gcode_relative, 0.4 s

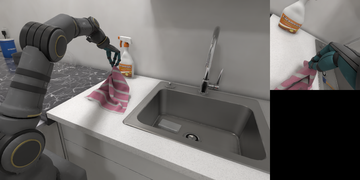R 594 66 1071, 1 -1 -100, 85 -53 1, 0, tips 11 33 105, 17 36 103, 5 44 106. Camera -71 -386 1313, 81 40 -43, 45 -89 2

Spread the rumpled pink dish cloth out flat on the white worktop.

G91 G1 X1.5 Y-0.2 Z2.1 A0.2 B-0.3 C-0.9 S0.0
